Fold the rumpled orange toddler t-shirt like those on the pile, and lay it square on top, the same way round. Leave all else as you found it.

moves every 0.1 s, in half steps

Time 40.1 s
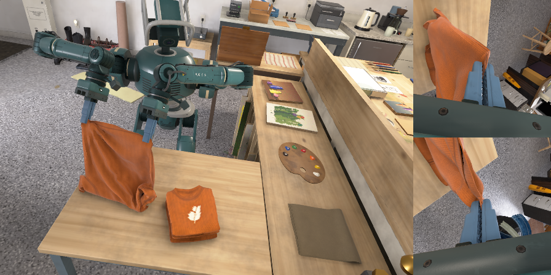C537 R416629424483578440480438424002e361596495 L471628407484579441479438424003e543597477

R488428453480500504500 L487428448479500507500e477482505
R488430452481500506500 L488430452479500507500e476486501
R487432450481498506500 L486432452481500506500e473488500
R487436450480500504500 L488434453480500504500
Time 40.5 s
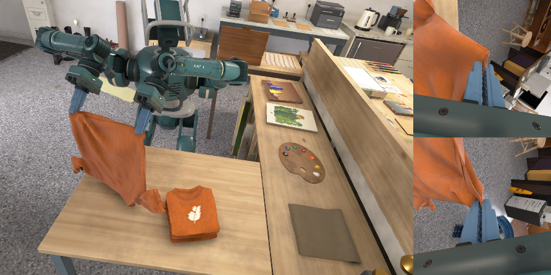C537 R413614413480569430483428433002e364592495 L468614396481569430482428433003e537593477

R486440452482500504500 L487438458482500504500
R486442454484500503500 L485442460483500506500
R486446456484500503500 L486446462485500505500
R487450460484500503500 L487450466486500503500
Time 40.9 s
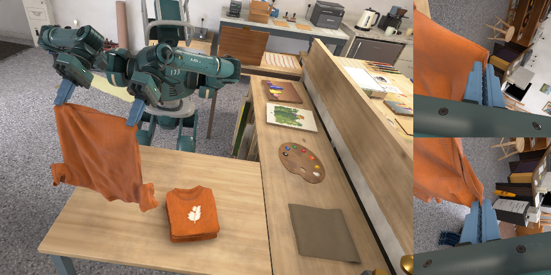C537 R410602403479560423484420442002e368590494 L466601387479560423484420442003e530592477

R488458464487500505500 L488456472488500503500
R489462468491500504500 L491462475488500503500
R494478481494500501500 L495476485
L499492494496500501500
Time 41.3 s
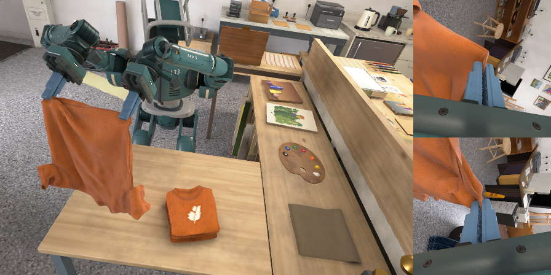C537 R408594397478555419486416447002e371589493 L464594382478554419485416448003e524592476

hold
R500500500 L500500500
hold
hold
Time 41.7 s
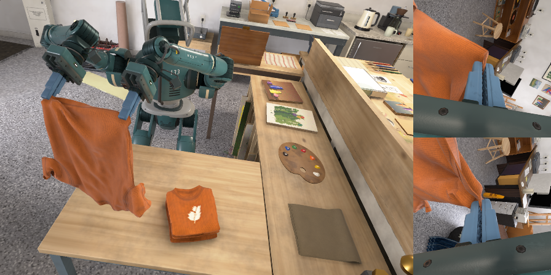C537 R408594397478554419486416448002e371589493 L464594382478554419486416448003e524592476

hold
hold
hold
hold
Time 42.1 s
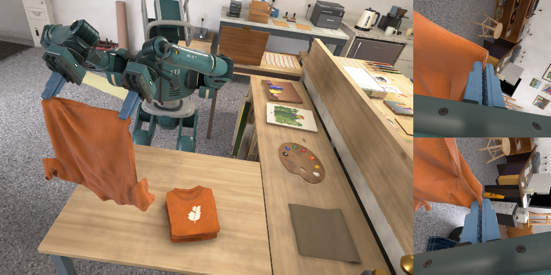C537 R408594397478554419486416447002e371589493 L464594382478554419486416448003e524592476

hold
hold
hold
hold
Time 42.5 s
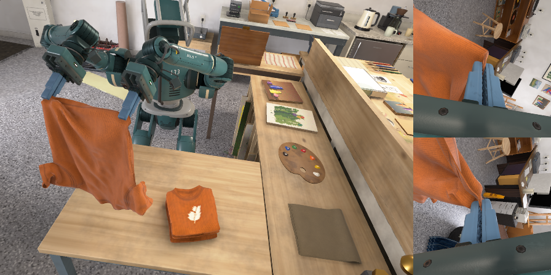C537 R408594397478554419486416447002e371589493 L464594382478554419486416448003e524592476

hold
hold
hold
hold
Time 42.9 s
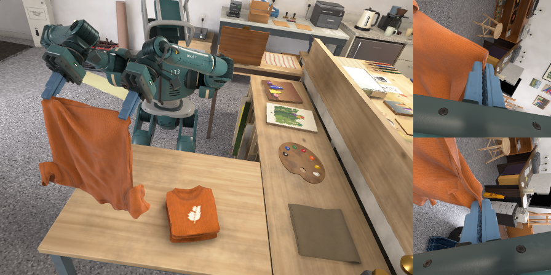C537 R408594397478554419486416447002e371589493 L464594382478554419486416448003e524592476

hold
hold
hold
hold
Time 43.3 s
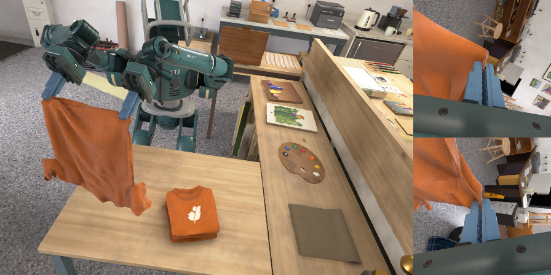C537 R408594397478554419486416447002e371589493 L464594382478554419486416448003e524592476

hold
hold
hold
hold
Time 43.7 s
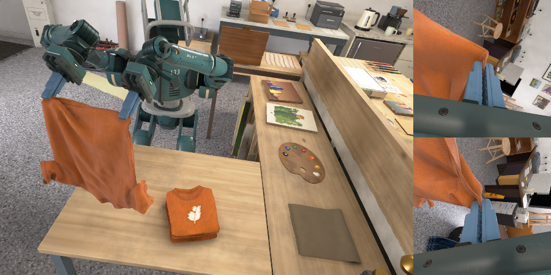C537 R408594397478554419486416447002e371589493 L464594382478554419486416448003e524592476

hold
hold
hold
hold
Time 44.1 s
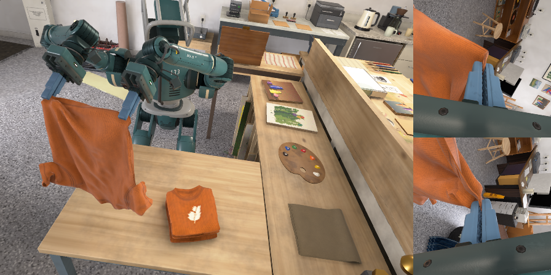C537 R408594397478554419486416447002e371589493 L464594382478554419486416448003e524592476

hold
hold
hold
hold
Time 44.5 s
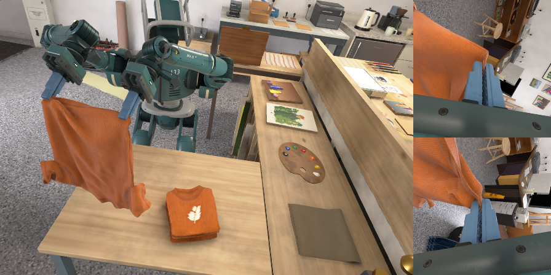C537 R408594397478554419486416447002e371589493 L464594382478554419486416448003e524592476

hold
hold
hold
hold
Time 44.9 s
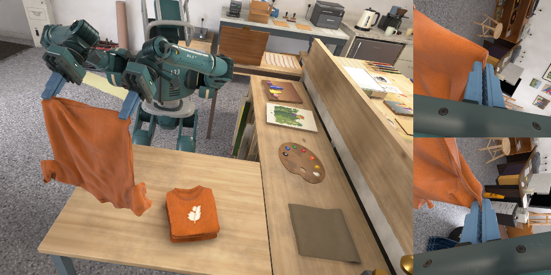C537 R408594397478554419486416447002e371589493 L464594382478554419486416448003e524592476

hold
hold
hold
hold
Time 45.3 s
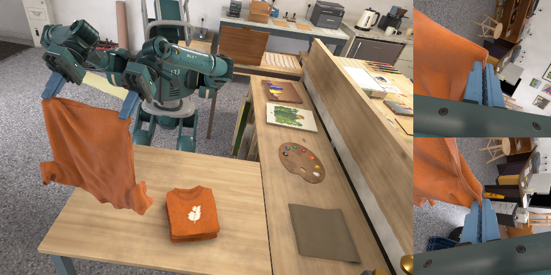C537 R408594397478554419486416447002e371589493 L464594382478554419486416448003e524592476

hold
hold
R494506481494500501500 L496506480495500503500
R488514464488500503500 L490514461489500504500
R484522454484500503500 L486524452487500505500
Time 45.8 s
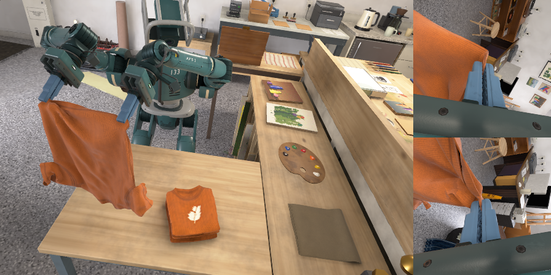C537 R407596393477551417487414451002e371591491 L463595378477551417487414451003e523594475

R485520458484500503500 L488524455484500503500e487518488
R489522468482498504500 L492526465482500504500
R491528477484500503500 L495530477485500505500
R497538495494500501500 L499540494497500503500
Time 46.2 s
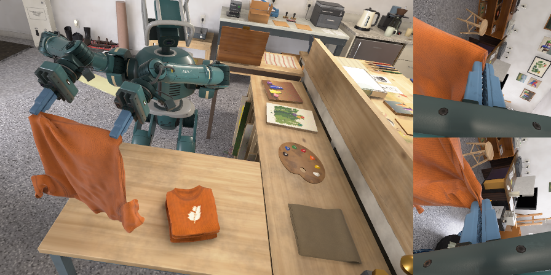C537 R404601386476541412489409460002e369595490 L461601371476541412489409461003e522598473

R502544510506500499500 L504544511508500498500
R506550527514500497500 L508550527513500495500
R510556539518500496500 L512558538515500495500
R513560550518500496500e482502512 L514562548518500496500e544496507
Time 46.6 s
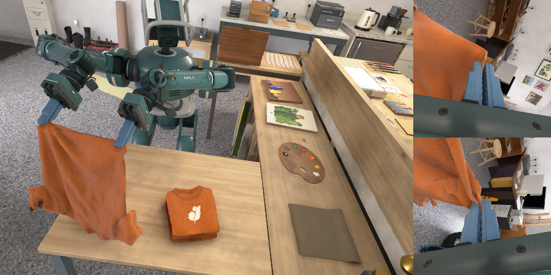C537 R405611391477548415488412454002e366597490 L462612375477548415488412454003e528599472

R515564558517500494500 L518564555518500496500
R515564560517500494500 L517564560517500494500
R515568558518500496500 L518566557517500494500
R514566556518500496500 L516566556519500494500
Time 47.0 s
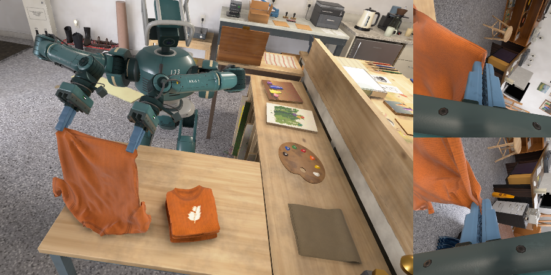C537 R408625403479558421485419444002e361599493 L466625388479558421485419444003e538599474

R514564556520500496500 L516566556519500494500
R514564554519502494500 L516566556519500494500e526504507
R516566556519502494500 L518566555520500496500e526504507
R517566558518500496500 L516564556520500496500e524506505
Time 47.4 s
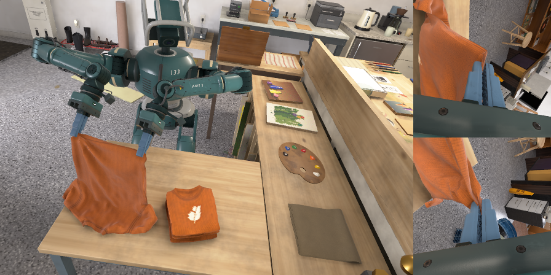C537 R412639415481569430481427434002e358602493 L469639399481569430482427434003e544601475

R517564558518500496500 L517564558519500494500e521508504
R515564558520500496500 L517566560519500494500
R515564560520500496500e494512499 L517564560519500494500
R517562560519500494500e494508501 L517562560519500494500
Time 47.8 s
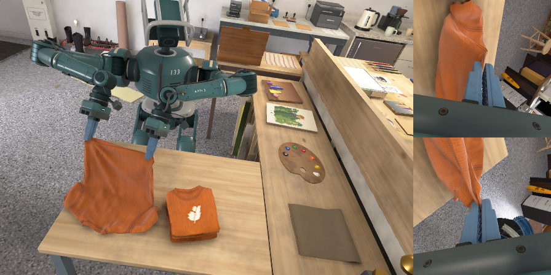C537 R415652428483578439480437425002e356605493 L472652412483578440480437425003e549603476

R517560560519500494500 L517560560520500496500
R517560560520500496500 L517560560520500496500
R515560560518500496500 L517560560517500494500
R515558560518500496500 L517560560517500494500
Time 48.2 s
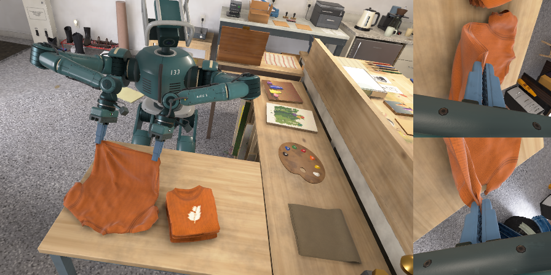C537 R419665440486585450478448418002e356607493 L475665425486586450478448417003e553606477

R515556558517500494500 L518556557515500495500e513506503
R516554556515500495500 L516554556516500497500
R516552556516500497500 L516552556516500497500
R516548554516500497500 L516550554515500495500
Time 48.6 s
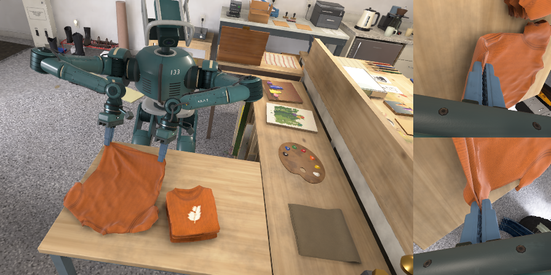C537 R422676453489591460476458412002e356611491 L479676437488591460477458412003e556609477

R516546554514500497500 L515548552515500495500
R513544552513500495500e506514490 L513544550513500495500
R513544550513500495500e506514490 L515542550514500497500
R512540547514500497500 L514540548512500497500
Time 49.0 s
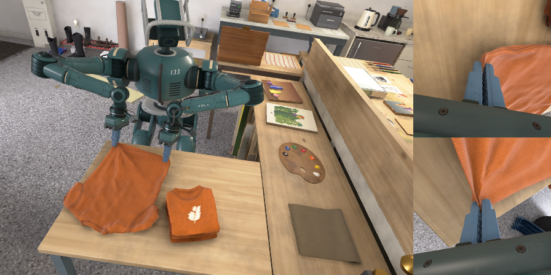C537 R425686464492595469475468409002e357615488 L482686448491595469475467409003e557612477

R514538544512500497500 L514538544512500497500
R513534540510500498500 L511534541511500496500
R510532539509498496500 L510532539511500496500
R510528535509498496500 L510530537510500498500
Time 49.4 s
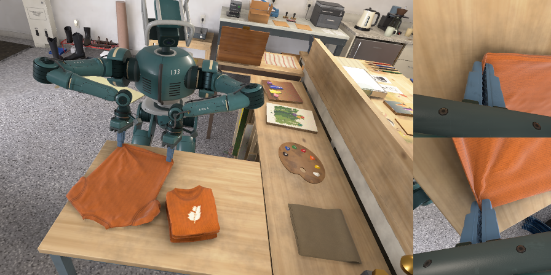C537 R427692471493597475475474407002e359619486 L484692456493597475475474407003e558615476

R507524531510500498500 L509524531508500498500
R504514520 L506514517
hold
R500500500 L500500500502500500500
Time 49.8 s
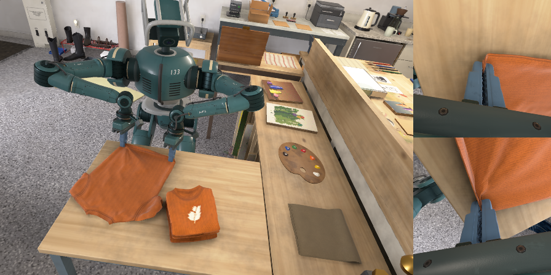C537 R428697477494598480475479406002e359621485 L485696461494598480474479406003e559617476

L500500500
hold
hold
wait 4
R500500500500500500511 L500500500500500500510
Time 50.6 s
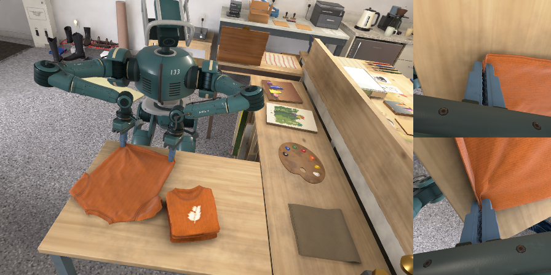C537 R428696477494598480475479406002e359621485 L485696461494598480474479406003e559617476

hold
hold
hold
hold
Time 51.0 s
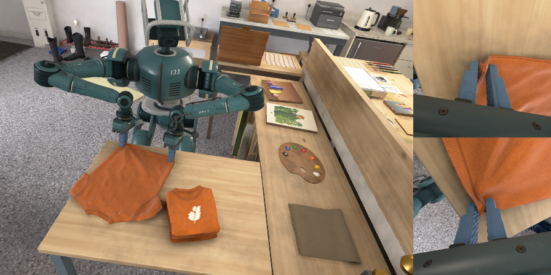C537 R428696477494598480475479406013e360621485 L485696461494598480474479406013e559617476

hold
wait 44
R500500500500500500513 L500500500500500500513
hold
hold
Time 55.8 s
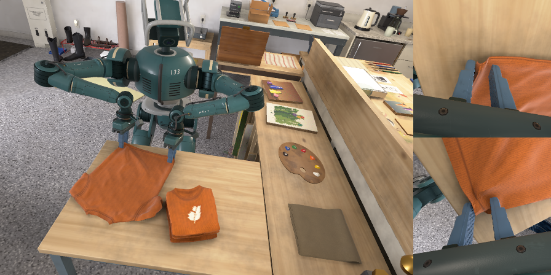C537 R428696477494598480475479406026e359621485 L485696461494598480474479406025e559617476

hold
R500500500500500500513 L500500500500500500513
hold
hold
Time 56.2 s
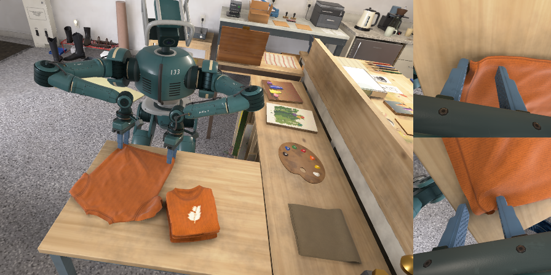C537 R428696477494598480475479406039e359621485 L485696461494598480474479406039e559617476

hold
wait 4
R500484500 L500482500e499484504
R500466500 L500464500
R500452500500502500500 L500452500500504500500
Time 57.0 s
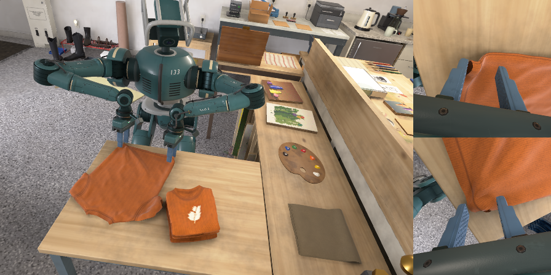C537 R428693477494598480475479406039e359619485 L485693461494598480474479406039e559614477

R500450500502506500500e495466513 L500452502502508498500
R499448494502516498500 L500450502505516497500
R497448488503526497500 L500452500507524496500
R498450482505530497500 L498454500509528494500
